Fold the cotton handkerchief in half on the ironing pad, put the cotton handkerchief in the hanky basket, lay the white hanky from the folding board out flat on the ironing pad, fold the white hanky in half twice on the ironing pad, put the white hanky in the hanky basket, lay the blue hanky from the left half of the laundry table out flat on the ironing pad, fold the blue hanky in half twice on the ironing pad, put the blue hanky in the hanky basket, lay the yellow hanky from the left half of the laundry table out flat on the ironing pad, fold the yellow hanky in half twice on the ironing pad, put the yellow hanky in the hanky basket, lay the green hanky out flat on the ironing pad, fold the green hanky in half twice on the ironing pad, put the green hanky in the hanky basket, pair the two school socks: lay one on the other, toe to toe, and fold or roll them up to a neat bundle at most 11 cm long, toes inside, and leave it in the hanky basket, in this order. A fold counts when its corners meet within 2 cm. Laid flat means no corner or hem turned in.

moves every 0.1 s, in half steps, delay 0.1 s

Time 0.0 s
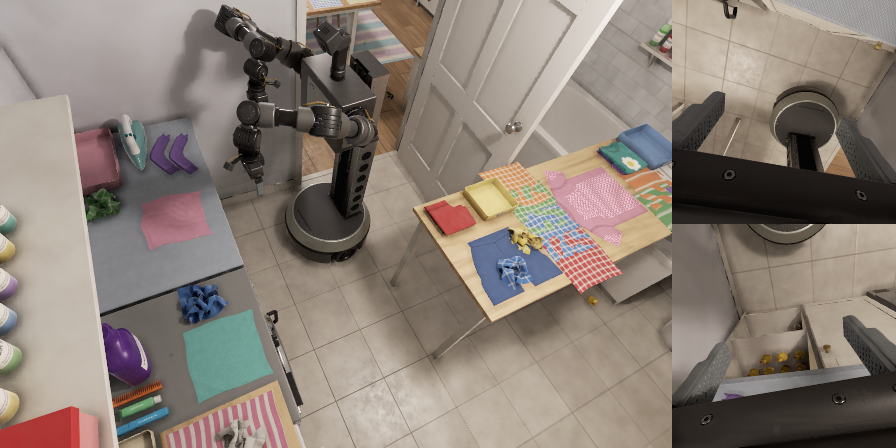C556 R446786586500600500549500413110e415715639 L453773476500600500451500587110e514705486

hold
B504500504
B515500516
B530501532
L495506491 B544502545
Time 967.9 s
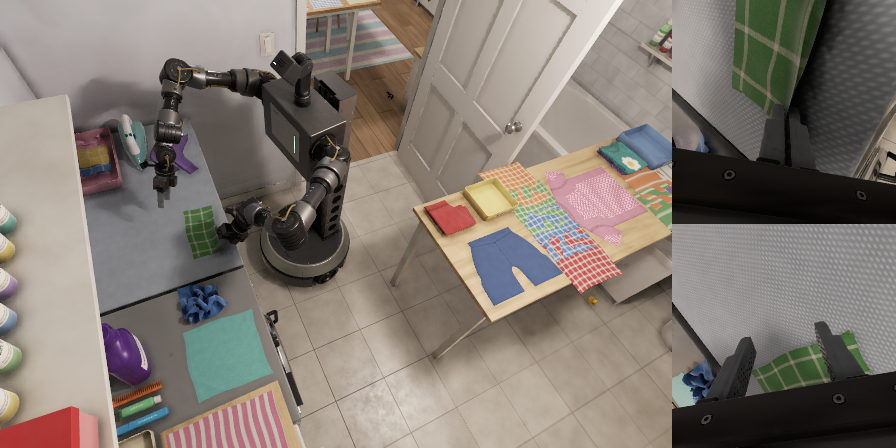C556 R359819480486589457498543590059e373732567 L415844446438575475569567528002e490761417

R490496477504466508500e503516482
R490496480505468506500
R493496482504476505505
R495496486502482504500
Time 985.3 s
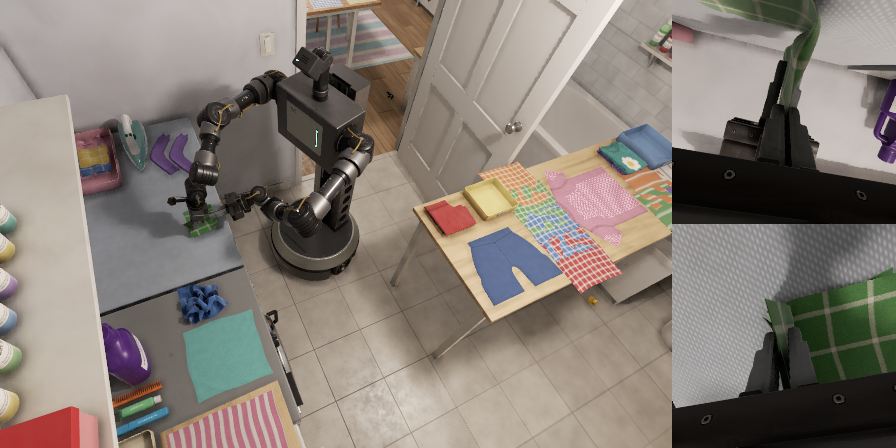C556 R389835464481597486464506593011e411750533 L405823471409521464537500407002e502782443

hold
hold
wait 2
R497496500
R496494499
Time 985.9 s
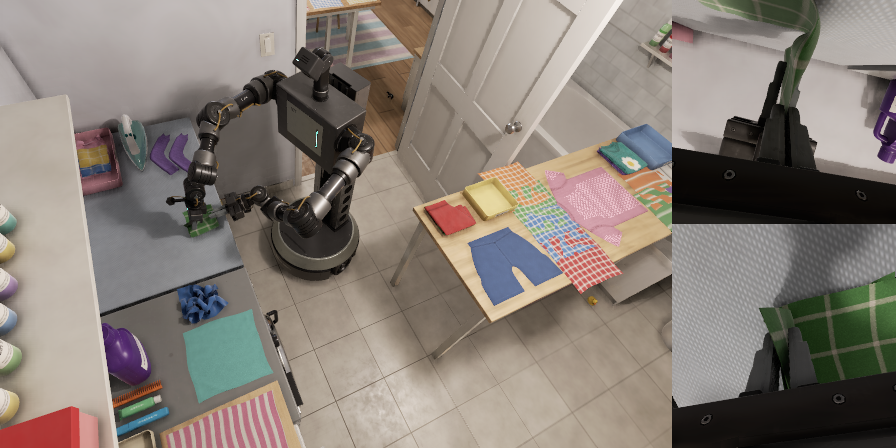C556 R389834464482597486464507593011e411750533 L405823471409521464537500407002e502782443

R494490497
R494490497
R494490497
R493490498
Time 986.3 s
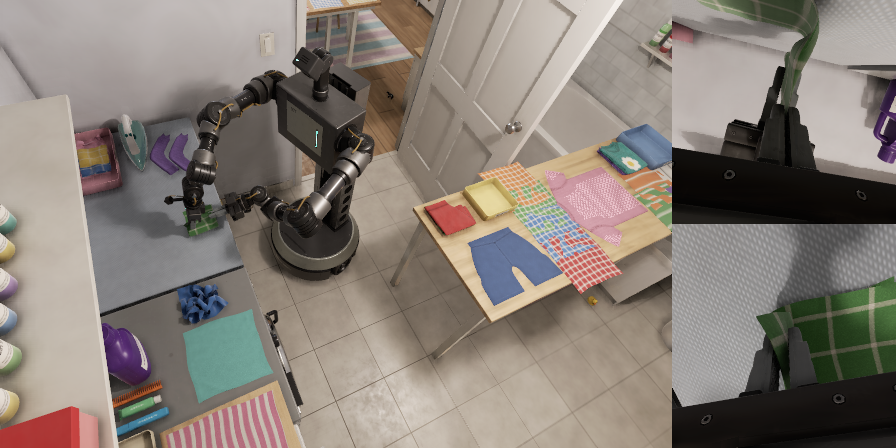C556 R388833464481597486464507593010e411750533 L405823471409521464537500407002e502782443

R494490500
R496492499
hold
hold
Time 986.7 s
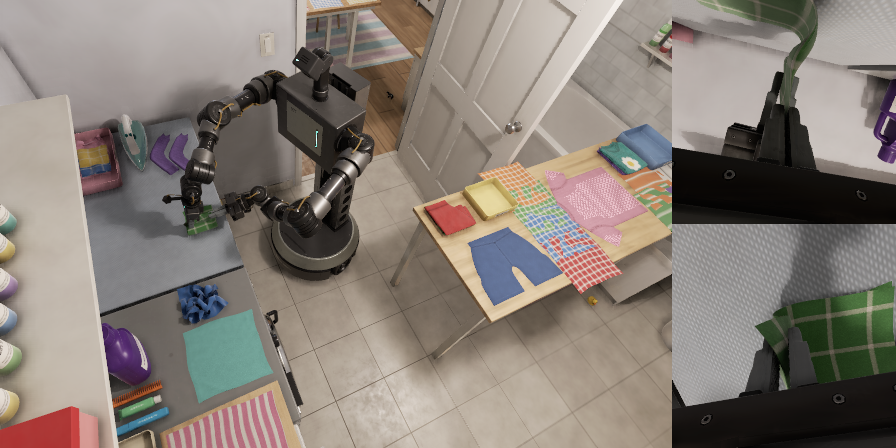C556 R386831463481597486464507593010e412749533 L405823471409521464537500407002e502782443

hold
R499500504496500499497 L499502504494502494500
R497502508492500497500 L497504508487504490500
R493502513489500497500 L496504515480506486500
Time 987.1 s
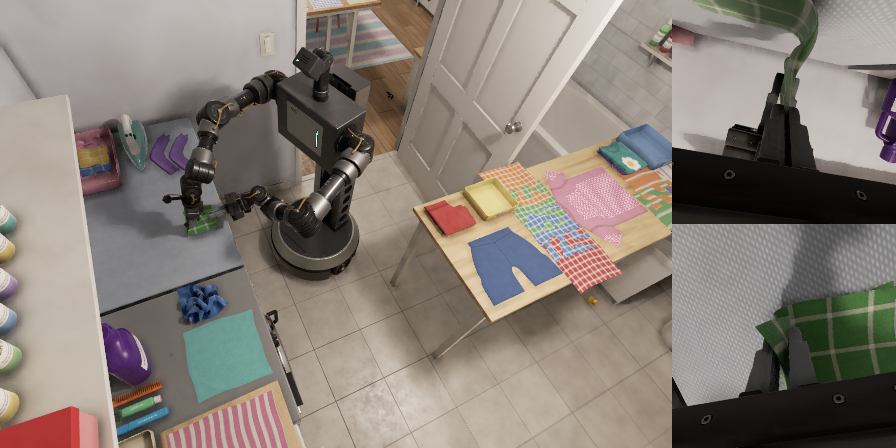C556 R386831464482597484464508593010e411749534 L405823471409522464536497407002e502782443

R491502514487500496500 L493506521478506483500
R493502515485500496503 L493506521476506481500
R493502515483502494500 L494506520476508481500
R493502515483502494500 L494508520475508480500
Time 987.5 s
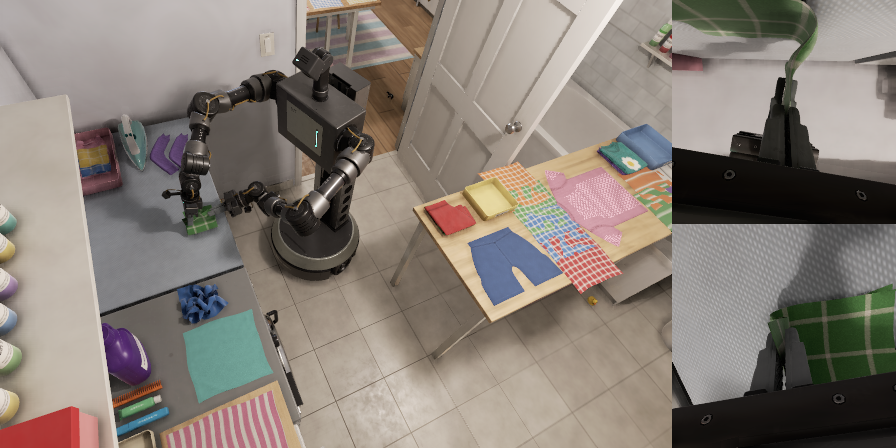C556 R385832467484596475464518592005e400747542 L403824475410526464531478407002e500780443

R493502515486500494500 L494508520475508480500
R494502517486500494500 L493508518475508480500
R493502515485502496500 L493506518475508480500
R494504514485502496500 L494508520478508480500
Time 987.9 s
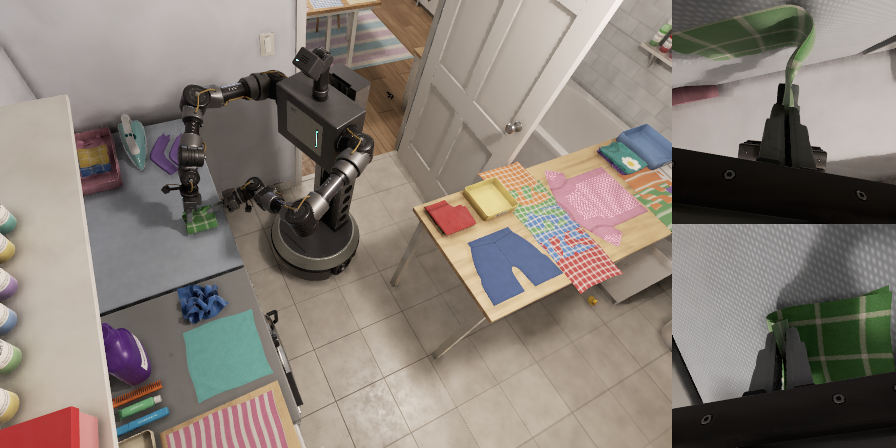C556 R383832470488592463466531589006e388748554 L401826480413533464519455413002e499785445

R494504514485500493500 L493508521478508480500
R494504517486500494500 L491512520478510480500
R494506517486500494500 L491512520478510480500
R494508514485500496500 L493514521478512480500
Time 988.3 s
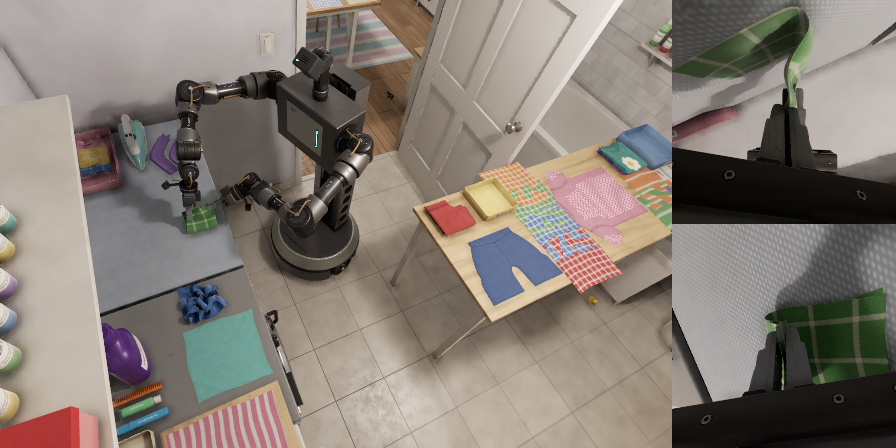C556 R382833473491589455468540586006e383750561 L400828483415538464508441420002e499791447

R494508514485500496500 L494514520478512480500
R496508515486500494500 L493514521478512480500
R496508515486500494500 L493514521479512478500
R493508515486500497500 L491514523479512478500
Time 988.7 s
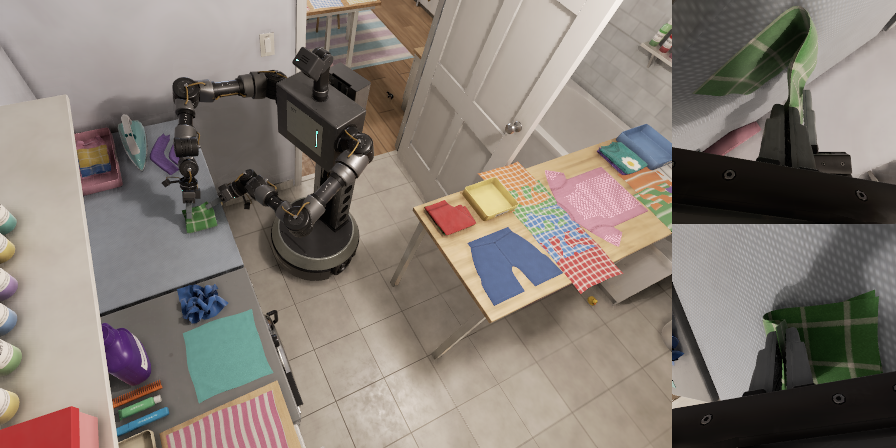C556 R381835476494584446470550581006e377754570 L398831488418544464492429430002e496798452

R494508514487500496500 L493514521479512478500
R496506513487500496500 L494514520480510480500e480534536
R496506513487500496500 L496514515483510483500e485530534
R496504510490502496500 L496510513487508487500
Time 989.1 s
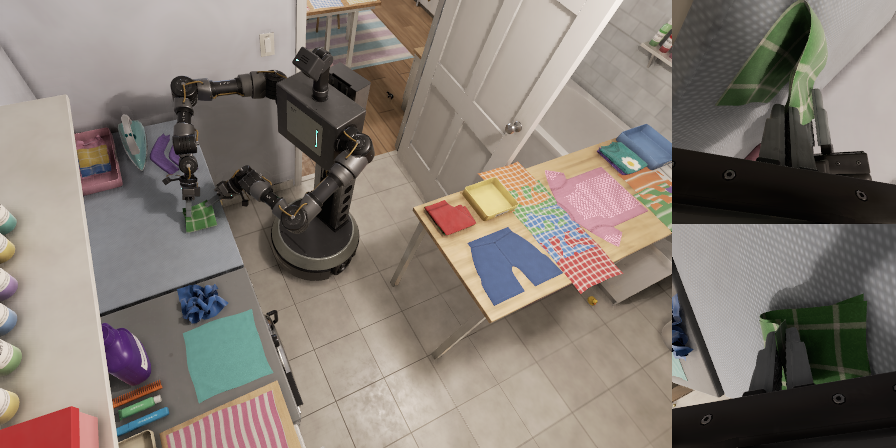C556 R380836479496579438471558576006e373758578 L397834492422551464476422442002e493805459

R498502507493500498500 L496504510492506491500
R500500503497500500500 L499502504496502496500
hold
hold
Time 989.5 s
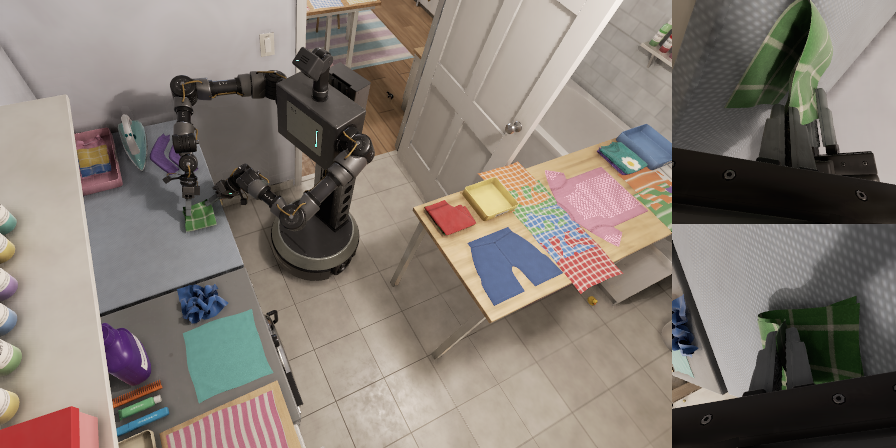C556 R380837480497576435472561574006e371761582 L396835493423553464470421447002e491808463

hold
R499504501499500499500 L500504503496504496500
R499506504496500499500 L498508507492506491500
R497510508494500497500 L496512510489510486500
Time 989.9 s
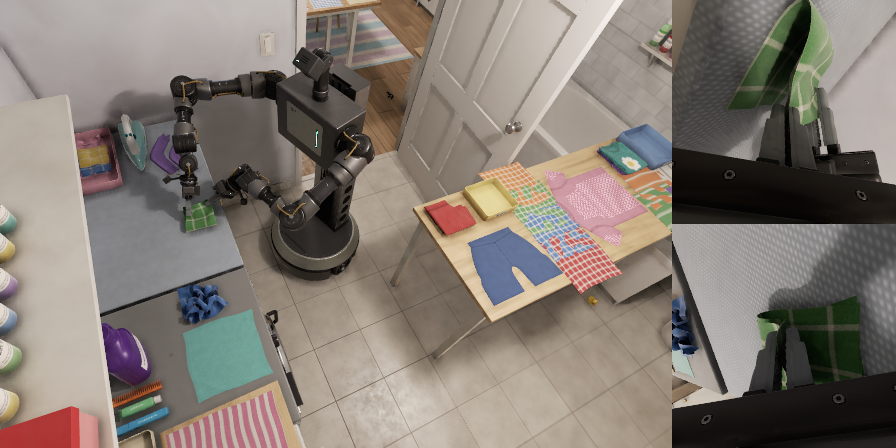C556 R380837480497576435472562573006e371761582 L396836493424554464468420449002e490808463

R497510511494500497500 L494516511488512481500
R496512510493500498500e494512517 L497518511486514480500
R496512510493500498500 L497520511486514480500e485510528
R497514508493500498500 L497520511488512481500e484508527
